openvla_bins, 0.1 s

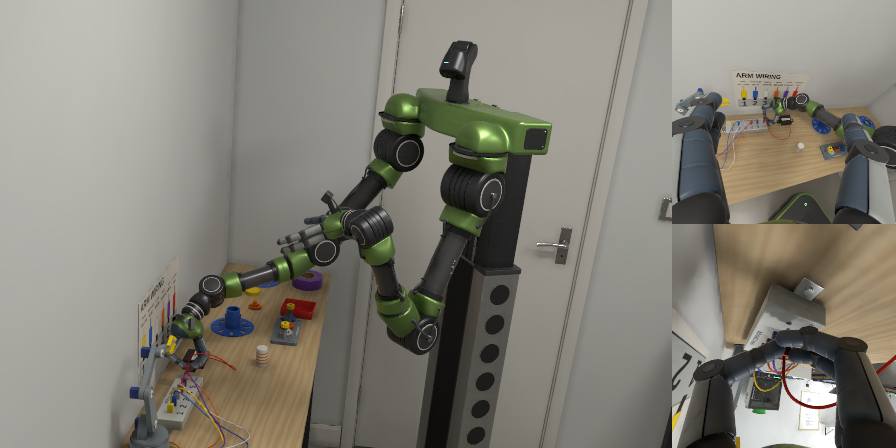R -403 393 1932, 5 94 -34, 86 13 49, 0, tips 0 -8 130, 12 1 128, -12 11 131. L -93 21 1732, -87 19 45, 35 -39 85, 126, tips 0 75 145, 12 -74 147, -12 -74 147. Base. Camera 1046, 9 -95 -30

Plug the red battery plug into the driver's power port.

128 129 129 128 128 128 0 128 128 128 128 128 128 128 128 128 128 128 128 128 128 128 255 128 128 128 128 128 128 128 128 128 128 128 128
